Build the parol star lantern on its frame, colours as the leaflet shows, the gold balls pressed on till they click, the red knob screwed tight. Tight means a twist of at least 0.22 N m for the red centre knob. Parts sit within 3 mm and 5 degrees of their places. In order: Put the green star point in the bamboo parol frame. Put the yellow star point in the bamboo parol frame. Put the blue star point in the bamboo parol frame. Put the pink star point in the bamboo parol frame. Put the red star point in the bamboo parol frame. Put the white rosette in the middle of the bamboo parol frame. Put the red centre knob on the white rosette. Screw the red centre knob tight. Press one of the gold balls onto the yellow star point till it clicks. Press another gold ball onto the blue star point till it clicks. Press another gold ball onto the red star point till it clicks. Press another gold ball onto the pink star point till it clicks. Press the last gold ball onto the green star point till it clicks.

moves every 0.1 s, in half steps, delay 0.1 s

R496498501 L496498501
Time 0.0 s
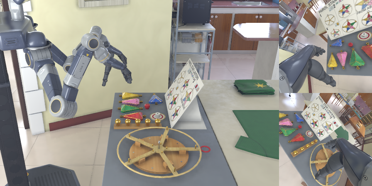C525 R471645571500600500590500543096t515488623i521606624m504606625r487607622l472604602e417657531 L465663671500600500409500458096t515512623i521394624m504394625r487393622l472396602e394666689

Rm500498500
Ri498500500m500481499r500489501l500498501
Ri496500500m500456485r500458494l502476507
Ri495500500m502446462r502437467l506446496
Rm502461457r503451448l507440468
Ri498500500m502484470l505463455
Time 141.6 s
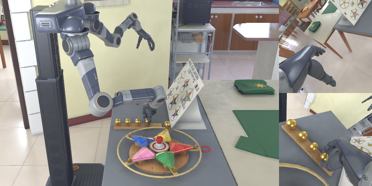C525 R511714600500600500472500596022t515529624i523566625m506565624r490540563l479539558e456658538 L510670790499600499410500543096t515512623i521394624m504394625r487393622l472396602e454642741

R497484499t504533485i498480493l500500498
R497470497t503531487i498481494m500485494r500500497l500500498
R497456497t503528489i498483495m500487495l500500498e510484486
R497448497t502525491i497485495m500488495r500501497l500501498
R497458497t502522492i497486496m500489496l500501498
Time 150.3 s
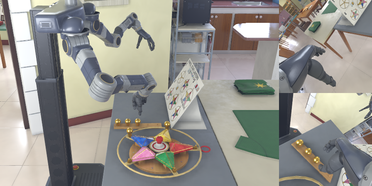C525 R498697600500600500471500596051t515514625i524580626m506579625r490541566l479539559e462628518 L510670789499600499410500543096t515512623i521394624m504394625r487393622l472396602e454642741

R498544501
R498554501
R497556499e501524515
R497544499
R497528497
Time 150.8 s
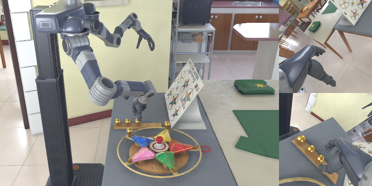C525 R497709600499600500471500596051t515514625i524580626m506579625r490541566l479539559e461634520 L510670790499600499410500543096t515512623i521394624m504394625r487393622l472396602e454642741

R497516499
R497508499t500504500i500496500m500496500
R497504499t500512500i500488500m500488500
R499502498t500512500i500488500m500488500
Rt500512500i500488500m500489500
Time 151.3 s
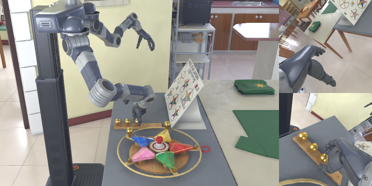C525 R497713600500600500471500596041t515519625i524575626m506574625r490541566l479539559e461636521 L510670790499600499410500543096t515512623i521394624m504394625r487393622l472396602e454642741

Rt501510498i500494499m500495499r500500499
Rt502524492i499488496m499489496r500500497l500500498
R497500499t504535485i498483494m499484493
Rt503531487i498484494m499485493r500500497l501500497
R497498499t503530488i497483494m500483493r499500497
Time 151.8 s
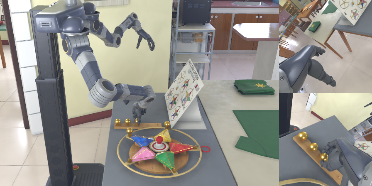C525 R497713600500600500471500596022t515529624i524565625m506566625r491541564l479540558e461636521 L510670790499600499410500543096t515512623i521394624m504394625r487393622l472396602e454641741

R497486499t503527490i497484495m500484494l501500498
R497472499t503525491i497486496m500486495r500500497l500500498
R498458501t502523492i498487496m500488495l500500498
R498450501t502520494i498489497m500489496r500501497l500500498
R497458499t502518494m500490496l500501498e507476491
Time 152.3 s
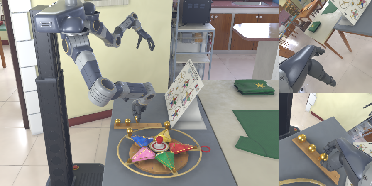C525 R497708600500600500472500596022t515529624i524565625m506566625r490540560l479540554e461634520 L510670790499600499410500543096t515512623i521394624m504394625r487393622l472396602e454641741

R499472498t501517495i498490497r500501498l500501498
R499486498t501516495i498491497m500491496
Rr500501499l500501499
Rt502518495
Rt502522493i498490497m500490496r499501499l500501499
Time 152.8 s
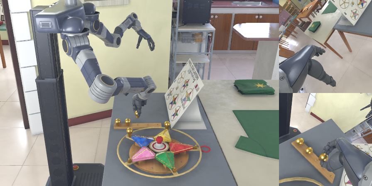C525 R497701600500600500471500596023t515528624i524565625m506565625r490542557l478541552e461630518 L510670790499600499410500543096t515512623i521394624m504394625r487393622l472396602e454642741

R499496496t502525492i498488497m499488496r499501499
R511482489500506500500
R526466477500514500500i498488496
R545454460500524500500t502522492i498488496m500489495
R562450444500534500500t502520494i498489497m500490496e484470480
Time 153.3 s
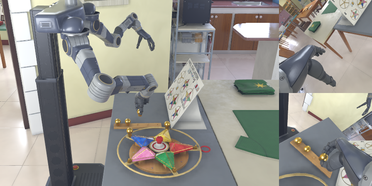C525 R501696597500600500478500598022t515528624i524565625m505565625r490543556l478542551e461629517 L510670790499600499410500543096t515512623i521394624m504394625r487393622l472396602e454642741

R574462431500542500500t502519494i498490497e482474481
R580478423500548500500e479486484
R581490420499554498500i499490497e481494490
R583496419499554498500m501491496e489494493
R585498419499554498500e499494498
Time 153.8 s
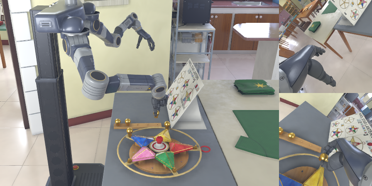C525 R523689577500600500522500597022t515528624i524565625m505565625r490543556l478542551e455623513 L510670789499600499410500543096t515512623i521394624m504394625r487393622l472396602e454641741

R588498422499556498500e509494501
R588498422499556498500t501518494i498491497e517492504
R586500422499554498500e523492509
R585498421499554498500e528490513
R585500421499554498500t502523493i498489497m499489496e536490516
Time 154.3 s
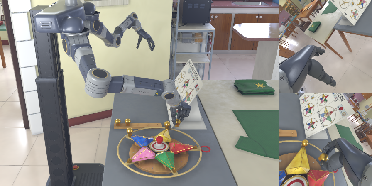C525 R547689556500600500568500573022t515528624i524564625m507565625r490543556l478542551e458622513 L510670789499600499410500543096t515512623i521394624m504394625r487393622l472396602e454642741

R579512425499550498500t503525491i498488496m499488495e540498521
R570528437499542498500t503526491i498487496e543510529
R547542461497526499500
R521548483497512499500
R505538496t503524492i498488496
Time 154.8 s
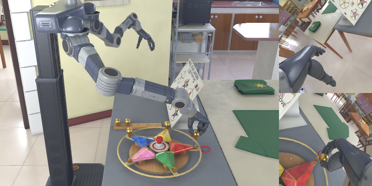C525 R565696540500600500590500544022t515528624i524564625m506565625r490543556l478542551e467623519 L510670789499600499410500543096t515512623i521394624m504394625r487393622l472396602e454642741

R500522500
R498510501t502523493m500489496
R498506501
Rt502522493i498489497
Rt502521493
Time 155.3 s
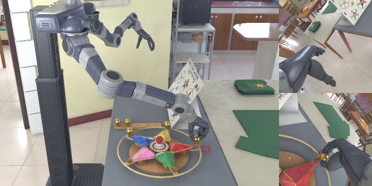C525 R565701539500600499590500543022t515528624i524564625m506565625r490543556l478542551e469626522 L510670789499600499410500543096t515512623i521394624m504394625r487393622l472396602e454642741

Rt502520494i498490497m500490496
hold
Rt502519494
hold
hold
R498498501
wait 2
Rt503520494
hold
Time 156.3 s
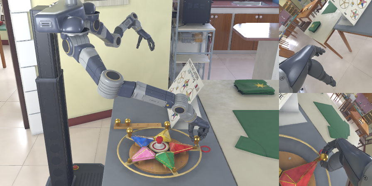C525 R565701540501600499590500543022t515528624i524564625m507565625r490543556l478542551e469627522 L510670789499600499410500543096t515512623i521394624m504394625r487393622l472396602e454642741

R497500499
R497502497
R495504498502500499500
R495508498
R497512499
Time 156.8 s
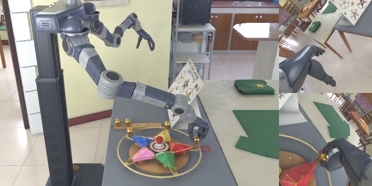C525 R565702539501600500590499543022t516528624i524565625m507565625r490543556l478542551e468627522 L510670789499600499410500543096t515512623i521394624m504394625r487393622l472396602e454642741

R498512501
R498508501
Rt501518495i498490497m499491497
Rt500517495
hold
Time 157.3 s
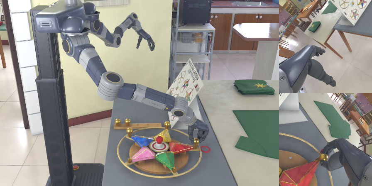C525 R565704539501600500590499543019t516530624i524564625m506564624r489543556l478542551e469629523 L510670789499600499410500543096t515512623i521394624m504394625r487393622l472396602e454642741

Rt501516495i498490497
Rt501514496i498491498m500492498
R497500499t501512497i498492498m501493498
R497506499
R497510499t500510497i499493498m500494498
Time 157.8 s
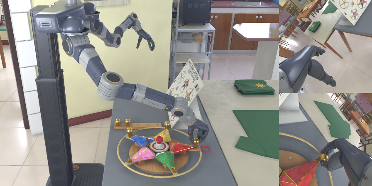C525 R565704539501600500590499543020t515529624i523564626m506564625r489543556l478542551e469629523 L510670789499600499410500543096t515512623i521394624m504394625r487393622l472396602e454642741

R497508497t500509498i499494498m500496498
R497504499t500507498i499495498
hold
R497500499t501509498m500494498
R497496499t501514496i499492498m500492497
R497492499t501518494i499490497m500491496
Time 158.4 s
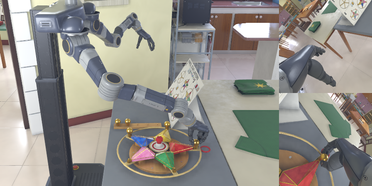C525 R565706539501600500590499543021t515528624i523564625m506565625r489543556l478542551e469630524 L510670789499600499410500543096t515512623i521394624m504394625r487393622l472396602e454642741

R497488499t501519494m500490496
R497488499i498489497
Rm499490496
hold
hold
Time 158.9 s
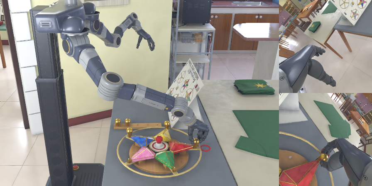C525 R565704539501600500590499543022t515528624i524564625m506565625r489543556l478542551e469629523 L510670789499600499410500543096t515512623i521394624m504394625r487393622l472396602e454642741

R498502501t501518495i498490497m500491496
R498506501t501514497i499493498m500493498
R498504501t500505499i500497499m500498499
Rt500499500i500501500m500501500
Rt500498500i500502500m500502500
R498494501t500497500i500503500m500503500
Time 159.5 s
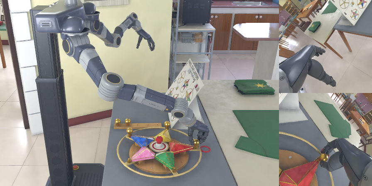C525 R565706539501600500590499543025t515526625i524566626m506566625r489543556l478542551e469630523 L510670789499600499410500543096t515512623i521394624m504394625r487393622l472396602e454641741

R498474501t500496500i500504500m500504500e501480491
R491454504500496500500t500490500i500512500m500511500r500498504l500498504e495468481
R468440517500488500500t500490500m500510500r500499504l500499503e475464469
R441438535500476500500t500493500r500498507l501498506e460468462
R419460552500464500500r500500504l501500503e453484466
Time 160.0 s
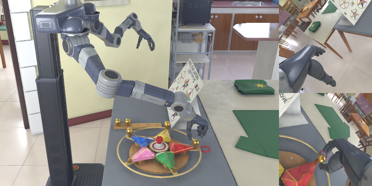C525 R563697541501600500588499547045t515517625i524577626m506577626r490541559l478540553e466624519 L510670789499600499410500543096t515512623i521394624m504394625r487393622l472396602e454642741

R408484563500456500500r500501503l500500503e454500475
R405496570501452502500r500500502l500500502e459508481
R403500571501450502500r500499503e465510488
R406500572501450502500e471510492
R406500572501450502500l501500501e477510496
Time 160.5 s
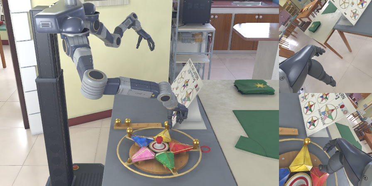C525 R539691558501600499563500578050t515514625i524579626m506579626r490541565l478540558e453622511 L510670789499600499410500543096t515512623i521394624m504394625r487393622l472396602e454642741

R403500571501450502500t500501500e483508496
R403498571503450501500e488504496
R402498574501450502500e496502500
R401498576501450502500e505500502
R402500574501450502500e512502504
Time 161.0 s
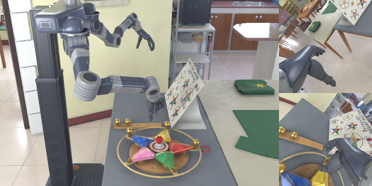C525 R513691578501600500521500598050t515514625i524579626m506579626r490540566l479540559e448623510 L510670789499600499410500543096t515512623i521394624m504394625r487393622l472396602e454641741

R405500570501452502500e520504507
R412510566501456502500e527508513
R418520559501460502500e528514517
R441524542500474500500e520516514
R465524522500486500500e512516508
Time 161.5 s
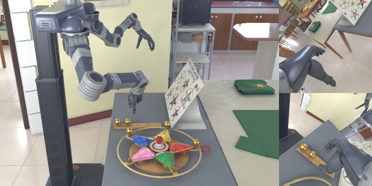C525 R489693597500600500478500597050t515514625i524579626m506579626r490540566l479540559e453625512 L510670790499600499410500543096t515512623i521394624m504394625r487393622l472396602e454641741

R484516508e504510505
R494504500
hold
hold
R497522497
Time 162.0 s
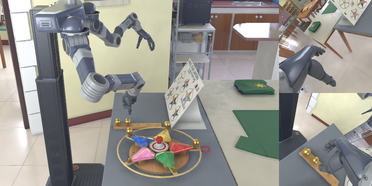C525 R484697600500600500472500596050t515514625i524579626m506579626r490540566l479540559e454627514 L510670789499600499410500543096t515512623i521394624m504394625r487393622l472396602e454641741

R496546495
R495558493
R495558493
R496546495e499520509
R497530497e502512506
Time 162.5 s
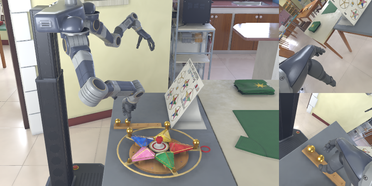C525 R484708599500600500472500596050t515514625i524579626m506579626r490540566l479540559e452633516 L510670789499600499410500543096t515512623i521394624m504394625r487393622l472396602e454641741

R499518498e501508504
R499510498t500504500i500495500m500495500
R499506498t500512500i500488500m500488500
Rt500512500i500487500m500488500
Rt500511500i500494500m500494500
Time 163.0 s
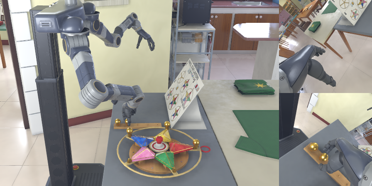C525 R484713599500600500472500596040t515519625i524574626m506574626r490540566l479540559e453635517 L510670790499600499410500543096t515512623i521394624m504394625r487393622l472396602e454641741

R497500499t500505500i500495500m500494500
Rt500505498i499496499m500496498
Rt502517494i498490497m500489496r500500498l500500499
Rt503529489i498486495m499486493r500500497l500500497
R499496498t503528490l501500497
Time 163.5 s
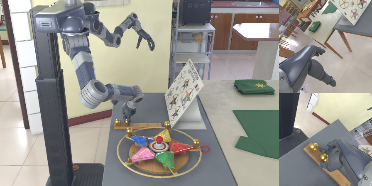C525 R483714599500600500472500596023t515527624i523564625m506566625r490540566l479540559e453635517 L510670790499600499410500543096t515512623i521394624m504394625r487393622l472396602e454641741

R497484499t502521493i499490497m500489496r500500497
R497472499r500500497l501501498
R499458498m500490496l500500498
R498450501t501519494i498491497r500500497l500500498
R497458499t501518495m499490497l500500498
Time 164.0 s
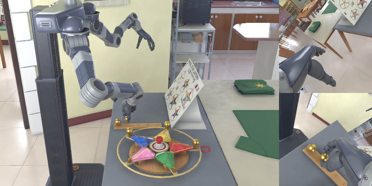C525 R483708599500600500472500596022t515528624i524564625m506566625r490540561l479540555e453633515 L510670789499600499410500543096t515512623i521394624m504394625r487393622l472396602e454641741

R497472499t501517495i498492498m500491497r500501497l500501498e504482494
R499486498l500501498
Rr500501498
Rt501516495r500501498l500501499
hold
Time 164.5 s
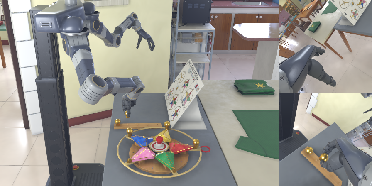C525 R484701599500600500472500596023t515528624i524564625m506566625r490541557l478541551e453629514 L510670789499600499410500543096t515512623i521394624m504394625r487393622l472396602e454641741

R499496496i499492498r500501499
R499480481500504500500r500502499
R500464461500510500500t502518495i499492497
R502452431500520500500
R502448405502528499500e407456463
R502460386502536499500t502520494i498491498m499489496e391460471
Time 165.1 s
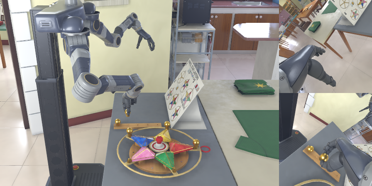C525 R484695591500600500480500598023t515528624i524564625m506566625r490543556l478542551e444624509 L510670790499600499410500543096t515512623i521394624m504394625r487393622l472396602e454641741

R503476377500540500500t502524492i498489497m499487495e387472485
R503490373501542502500t502527490i498487496m499486494e394482497
R505500372501542502500t503528489i498486495e410488506
R506502374498542501500t502524492i498488496m500487495e426492509
R508500375498544501500t502524492m500487494e442494509
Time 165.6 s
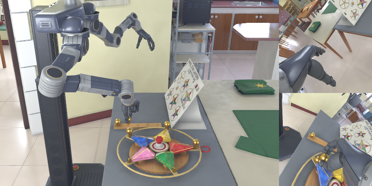C525 R485689558500600501517499599022t515528624i524564625m505566625r490543556l478542551e415617506 L510670789499600499410500543096t515512623i521394624m504394625r487393622l472396602e454641741

R508498375500544500500t502522493i499489497m500488495e455496511
R506502376500542500500t501515496i499493498m500491497e468498510
R506514380498540501500t501514496m500492497e481508507
R506526391498534501500e493516505
R504538426500522500500t501517495m500491496e504522505
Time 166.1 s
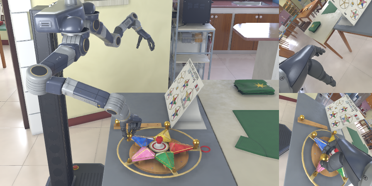C525 R487690524500600501555499584023t515527624i524564625m506566625r490543556l478542551e403617509 L510670789499600499410500543096t515512623i521394624m504394625r487393622l472396602e454642741

R501548463500510500500t501520494i499491497m500489496e508526505
R498542488t502523492i499489496m500488495e508522503
R497524499497500499500t501517495i499492497m500491496
R498512501i498493498
R496506500
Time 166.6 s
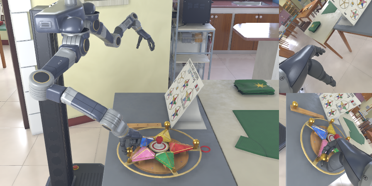C525 R488700513500600501563499578022t515528624i524564625m506566625r490543556l478542551e405623510 L510670789499600499410500543096t515512623i521394624m504394625r487393622l472396602e454642741

Rt501519494i498492497m500490496
Ri499491497
Rt501520494
Rt502521493i499490497m500489495
R498500501
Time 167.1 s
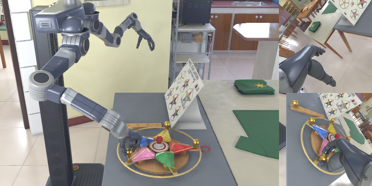C525 R487701513500600500563500578022t514528624i524564625m506566625r490543556l478542551e404623510 L510670789499600499410500543096t515512623i521394624m504394625r487393622l472396602e454641741

R497502499
R496506500
R496510500
R497514499
R498516501
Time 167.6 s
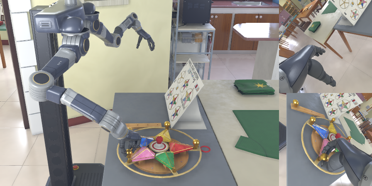C525 R487702513500600500563500578022t515528624i524564625m506566625r490543556l478542551e404624510 L510670789499600499410500543096t515512623i521394624m504394625r487393622l472396602e454641741

R498514501
R498508501t502520494i498490497m500489496
hold
hold
Rt502519495i498491498m500490497
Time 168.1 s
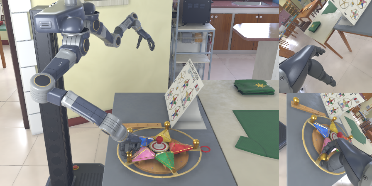C525 R487705513500600500563500578020t514529624i524563625m506565624r490544555l478542551e405626511 L510670789499600499410500543096t515512623i521394624m504394625r487393622l472396602e454641741

Rt502518495i498492498
R498504501t502517495m500491497
R500508500t502515496i498493498
R500508500t502514496m500492497
R497508499
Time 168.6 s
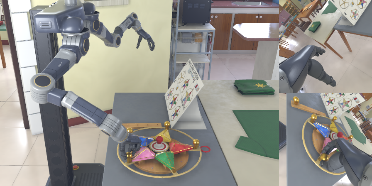C525 R487706513500600500563500578022t514528624i524564625m506566625r490544555l478542551e405627511 L510670789499600499410500543096t515512623i521394624m504394625r487393622l472396602e454641741

Rt502517495m500491497
Rt503521494i498491497m500489496
R496502500t503524492i498489496m499487495
R496496500t503525491
R496494500
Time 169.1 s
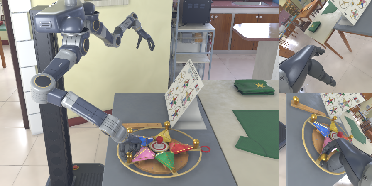C525 R487706513500600500563500578022t514528624i524563625m506566625r490544555l478542551e405627511 L510670789499600499410500543096t515512623i521394624m504394625r487393622l472396602e454641741

R497492499t504522493i498490497m500488496
Rt504523492i498488496m500487495e500490496
R498494501
hold
Rt503521493i498489497m501488495
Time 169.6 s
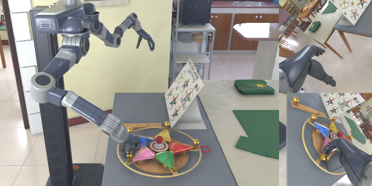C525 R487705513500600500563500578022t514528624i524564625m505566625r490544555l478542551e405626510 L510670789499600499410500543096t515512623i521394624m504394625r487393622l472396602e454642741

Rt503520494i498490497
R496502500t503519494
R496506500t502514496i498492498m500491497
Rt501505499i499497499m500497499
Rt500499500i500501500m500501500
Rt500498500i500502500m500502500
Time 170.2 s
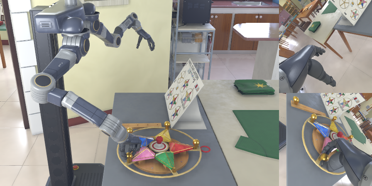C525 R487706513500600500563500578024t514527624i524565625m506567626r490544555l478542551e405626511 L510670789499600499410500543096t515512623i521394624m504394625r487393622l472396602e454642741

R497496499t500497500i500503500m500503500
R498478501t500496500i500504500m500504500
R497456510500498500500t500489500i500512500m500512499r500498504l501498502
R492440535500488500500t501490500i500512500m500510500l500499503e489464493
R487438567500476500500m500506500r500498506l501498506e491460493
R481458595500464500500i499503500r500499503e498472494
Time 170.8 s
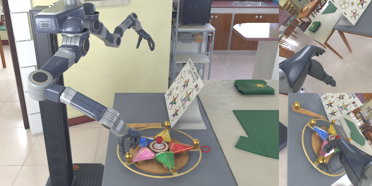C525 R487698517500600500560500580046t514517624i524577626m506579625r490542558l478540553e403622510 L510670789499600499410500543096t515512623i521394624m504394625r487393622l472396602e454642741

R476482612500456500500l500500503e509488495
R478494615500452500500r500500502l500500502e522496491
R479498613500450500500r500500503e536500488
R477500614503450501500r500500502e549502488
R475500614503450501500r500500502l501500501e560506488
